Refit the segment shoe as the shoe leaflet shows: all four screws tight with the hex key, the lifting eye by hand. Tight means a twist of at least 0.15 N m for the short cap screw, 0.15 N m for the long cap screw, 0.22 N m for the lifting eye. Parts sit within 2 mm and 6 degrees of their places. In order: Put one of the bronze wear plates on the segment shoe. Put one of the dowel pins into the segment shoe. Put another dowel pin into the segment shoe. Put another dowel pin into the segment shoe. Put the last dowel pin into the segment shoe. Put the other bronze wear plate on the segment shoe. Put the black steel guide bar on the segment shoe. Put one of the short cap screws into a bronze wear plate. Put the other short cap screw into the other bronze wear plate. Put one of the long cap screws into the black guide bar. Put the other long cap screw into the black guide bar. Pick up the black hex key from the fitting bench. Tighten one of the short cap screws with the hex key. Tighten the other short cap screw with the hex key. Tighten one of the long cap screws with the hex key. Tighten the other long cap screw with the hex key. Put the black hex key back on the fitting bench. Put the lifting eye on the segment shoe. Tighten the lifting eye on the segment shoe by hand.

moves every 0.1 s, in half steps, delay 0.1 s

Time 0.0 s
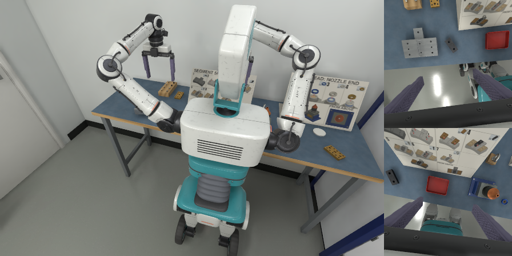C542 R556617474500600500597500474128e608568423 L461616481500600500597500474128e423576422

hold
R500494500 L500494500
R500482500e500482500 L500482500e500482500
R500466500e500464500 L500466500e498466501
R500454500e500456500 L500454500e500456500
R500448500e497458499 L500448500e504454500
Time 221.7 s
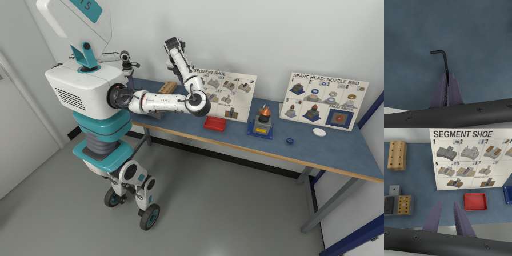C542 R495628485520591537588500452029e508600398 L383689580500600500501500400006e313620555

L500508500
L502518499
L502528499
L500530500
L500526500
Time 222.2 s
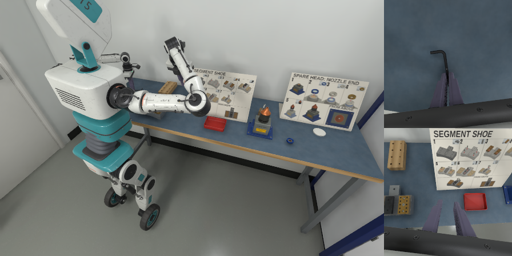C542 R495628485520591537588500452029e508600398 L383691580500600500501500400006e313621555

L500516500
L500508500
hold
hold
L500500500500500500516
hold
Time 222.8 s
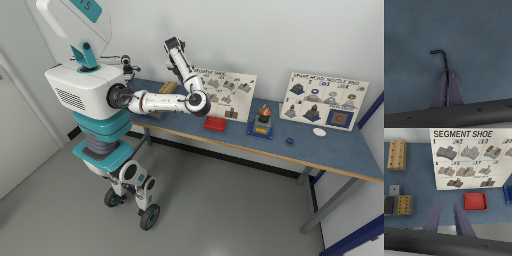C542 R495628485520591537588500452029e508600398 L383696580500600500501500400006e313623554

hold
hold
hold
hold
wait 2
L502486499
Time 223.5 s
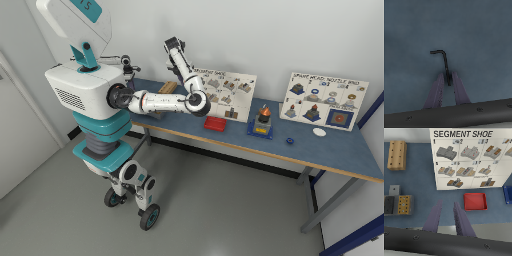C542 R495628485520591537588500452029e508600398 L383696580500600500501500400022e313623554

L500470500502498499500
L492448498505486497500
L481432494508474494500
L472422488512468492500e452464490
L464420483510466490500
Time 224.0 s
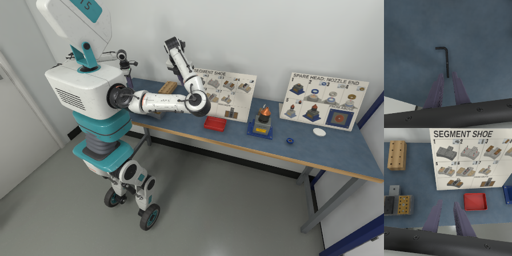C542 R495628485520591537588500452029e508600398 L381684579503600505514505401022e308619554

L459420479509466489500
L458422478508466490500
L456422479508466490500
L456422479508466490500
L456422479508466487500
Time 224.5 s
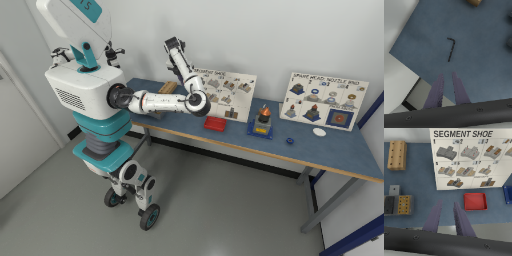C542 R495628485520591537588500452029e508600398 L369661574510598517546511412022e292611547

L456424479508468487500
L456424479505468487500
L456422479504468485500
L456424479506468484500
L458428481506468484500
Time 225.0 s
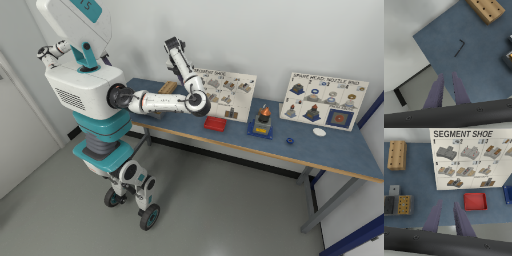C542 R495628485520591537588500452029e508600398 L357640568516594529573508432022e279607538

L465440485506468484500
L476454490504472485500
L487476495500482490500
hold
L500500500500500500500
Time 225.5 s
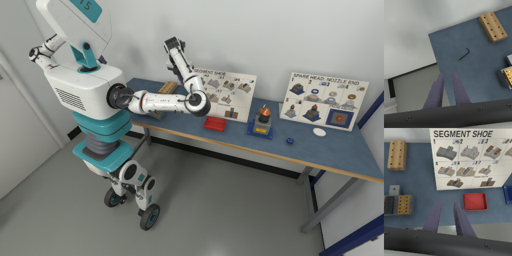C542 R495628485520591537588500452029e508600398 L350628564521591537587500451022e272605532

hold
hold
B500500503
B500500509
B500500516
B500500523
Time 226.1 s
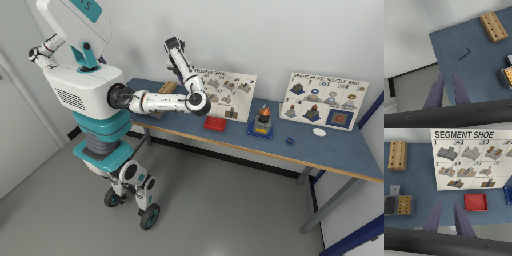C542 R495628487520591538588500453029e509600400 L349628564520591537587501452022e271605530

R498500501 L498500501 B500500530
B500500536
B500500542
B500500547
L499500498 B500500553
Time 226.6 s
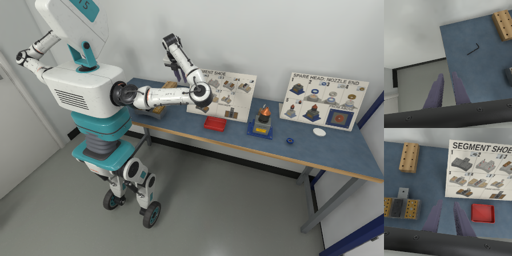C542 R488628501515591540593500464029e513600416 L334628560515591539593501463022e261605517

R499498503 B500500558
B500500563
B500500567
B500500570
L498500500 B500500574
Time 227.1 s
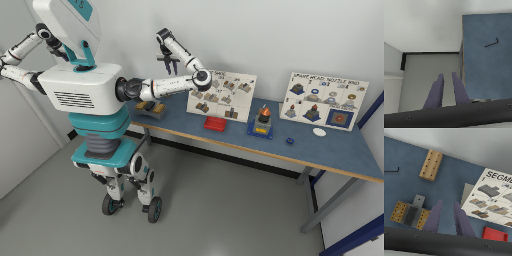C542 R471628525506591542599500486029e514599449 L307628547506591542599500485022e246605488

B500500577
B500500579
B500500581
B500500583
B500500583
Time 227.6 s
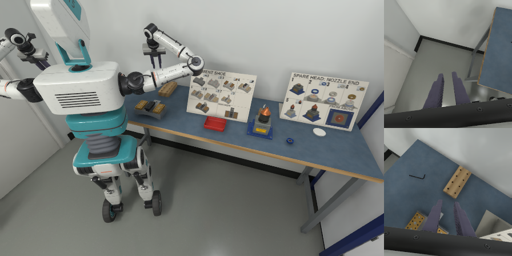C542 R441628549493591542599500516029e505599489 L279628522494591542599500514022e237605448

B500500583
B500500583
B500500583
B500500581
B500500579
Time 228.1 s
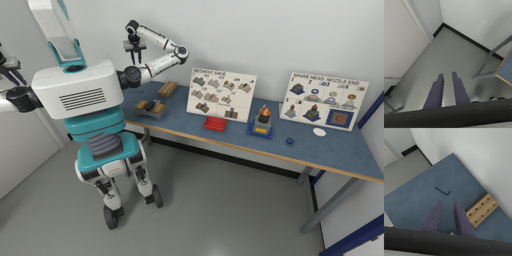C542 R403628564480591537588500547029e483599527 L258628487481591538589500545022e242605403

B500500576
B500500573
B500500570
B500500566
B500500561
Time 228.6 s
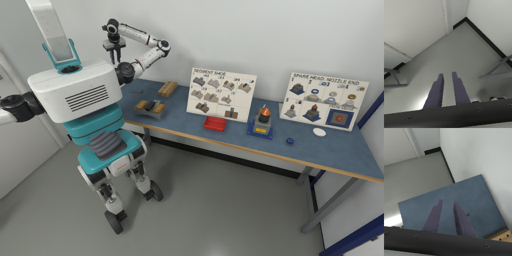C542 R367628567470591530571500570029e454599554 L249628451471591531573500569022e258605366

B500500556
L501500501 B500500552
B500500547
B500500540
R503500500 B500500534
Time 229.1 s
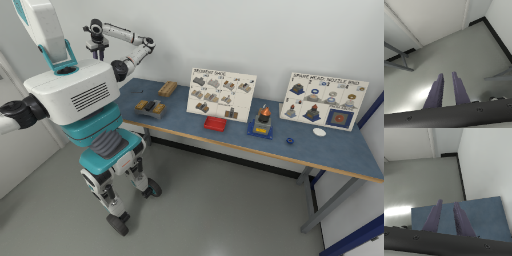C542 R340628562465591523555500583029e428599568 L250628424465591524557500582022e276605343

B500500528
B500500521
L498500501 B500500515
R501500502 L499500503 B500500508
B498500502
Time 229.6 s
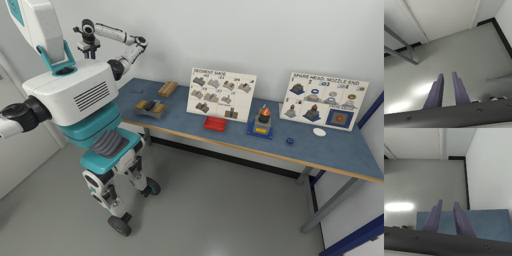C542 R329628558463591520547500588029e415600572 L252628412463591520549500587022e286605334

B492500500
B481500500
B470500500
B461500500
B453500500
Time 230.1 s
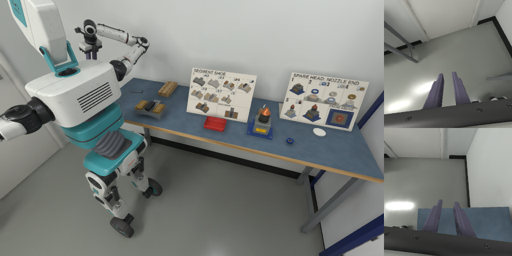C542 R334628554463591519546500589029e422600569 L258628408463591520548500588022e293605330

B447500500
B441500500
R502500499 B437500500
B434500500
B434500500
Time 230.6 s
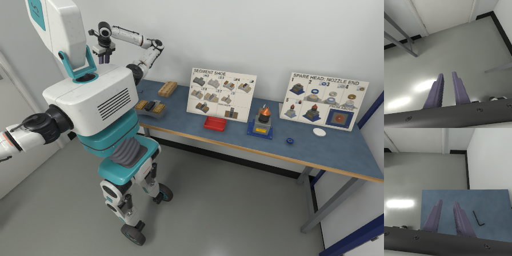C542 R361628540462591519546500589029e448600555 L285628394463591520548500588022e319605316

B435500501
B437500501
B441500500
B447500499
B454500500
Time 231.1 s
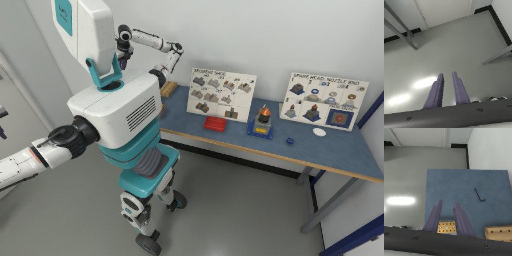C542 R393628524462591519546500589029e480600539 L317628377462591520548500588022e351605300

B463500500
B472500500
B482500500
B492500500
B498500495
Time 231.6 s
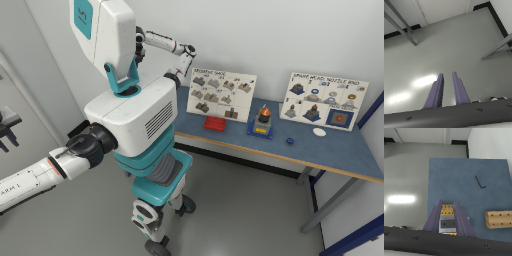C542 R410628515462590520546500589029e496600530 L334627369462590520548501588022e368605291

B500500485
B500500473
R503500501 L501500502 B500500462
R503500500 L500500503 B500500451
B500500442
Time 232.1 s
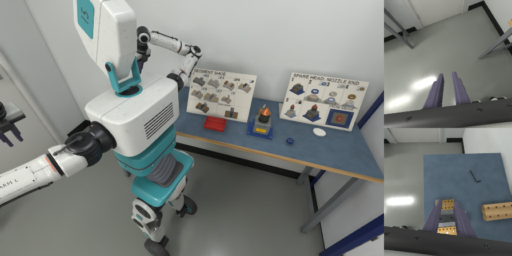C542 R419628518464591522553500585029e507600526 L332628378464591523554500584022e360605298

B499500434
R501500501 B499500429
L501500501 B500500426
B500500425
R500500500 B500500425
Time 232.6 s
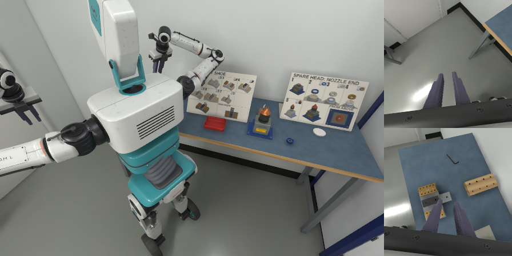C542 R451628524471591531572500569029e538600510 L331628411471591531574500567022e338605326

B500500427
B500500432
B500500439
B500500448
R498500499 B500500458
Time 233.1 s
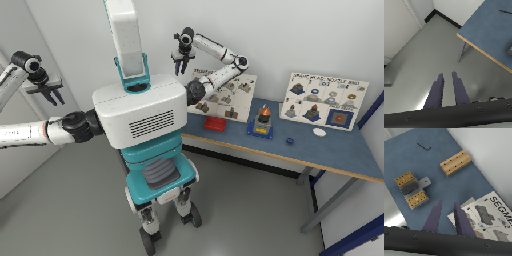C542 R486628521480591537588500547029e565600484 L340628444480591537589501545022e324605361

L499500497 B500500469
R497500501 B500500480
hold
R498500501 L499500498
R498500499
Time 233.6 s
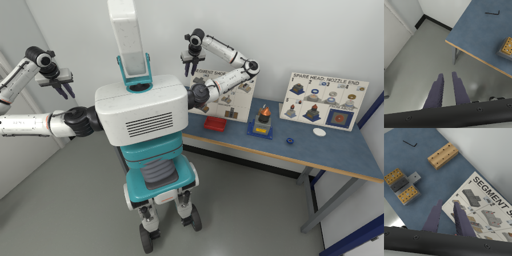C542 R498628518484591539593500538029e574600473 L345628456484591539593501536022e321605375

hold
hold
hold
R528502489496506501540
R561506478491512502500
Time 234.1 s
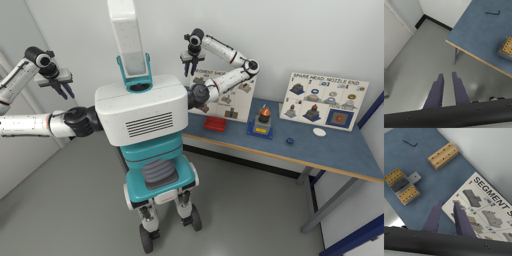C542 R498628518484591539593500537029e573600473 L345628456484591539593500536022e321605374

R585508466491514504500
R599508462491516504500
R603508461489516501500
R603508461489514501500
R589508466491512502500
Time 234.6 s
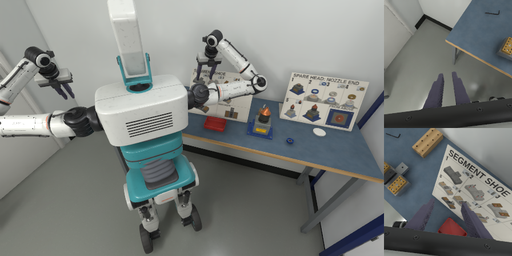C542 R520630509486593533597506525069e582613458 L345628456484591539593500536022e321605374

R575508472492512500500e511520449
R570506475492512498500e514502439
R582506470492512500500e512494424
R598508464492514500500e509496413
R605508460490516499500e505490412
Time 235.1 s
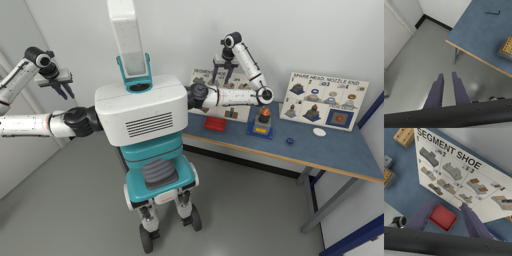C542 R546632500488596527599509512069e586619440 L345628456484591539593500536022e321605374

R605508460490516499500e499482416
R603508461492516500500e494470415
R605510462492516500500e489454416
R606510464490516499500e485444429
R606508473490516497500e484434447
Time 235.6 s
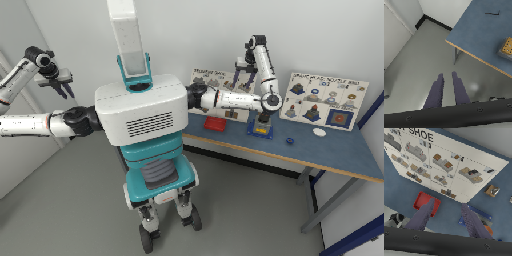C542 R575634489491598520599510496069e585612416 L345628456484591539593500536022e321605374

R608508488492516498500e486428475
R609508505492516498500e493436504
R607510527492516498500e501446540
R601510548492516498500e506458571
R590518564493516496500e509476590
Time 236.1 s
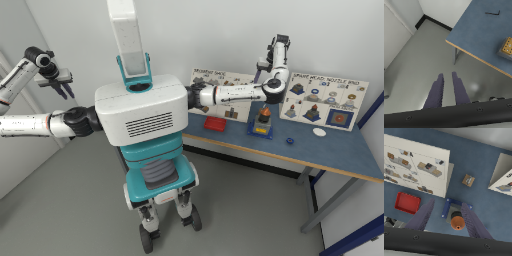C542 R604636490493599513598509481069e583595413 L345628455484591539593500536022e321605374

R580532569493516496500
R564558560493518496500
R549584548493518496500
R530598532493516496500
R516604517491516495500
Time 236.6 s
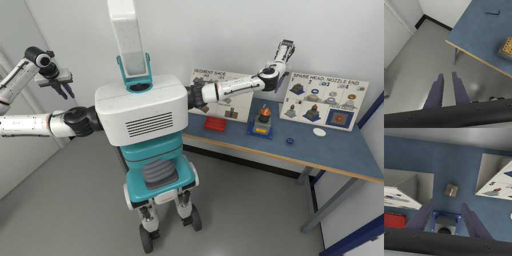C542 R623650504496600506594505466069e585595437 L345628456484591539593500536022e321605374

R504592507493516496500
R499572502493516496500
R500540500
R500514500
hold
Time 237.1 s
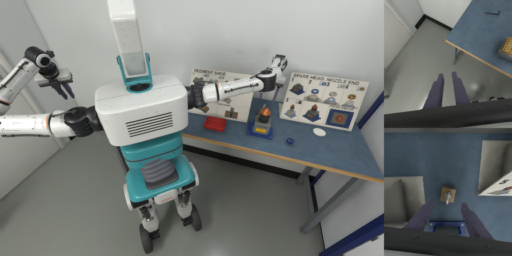C542 R624669505499600500589500455069e585599441 L345628456484591539593500536022e321605374

hold
hold
hold
R500516506501502498462
R501534511
R500548508500502500500
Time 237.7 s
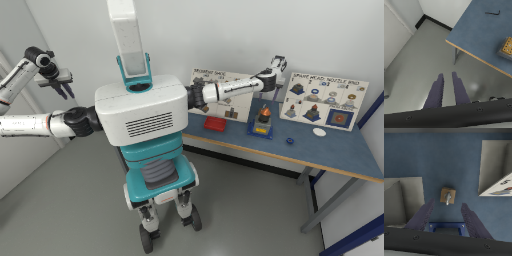C542 R624671506500600500589500454069e585600441 L345628455484591539593500536022e321605374

R501554504
R502548501
R500538500
R500526500
R500516500
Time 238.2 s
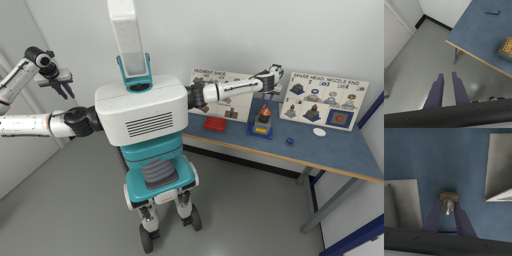C542 R624683507500600500588500453031e585602444 L345628456484591539593500536022e321605374

R500508500
hold
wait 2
R501500498500500500468
hold
R500500500
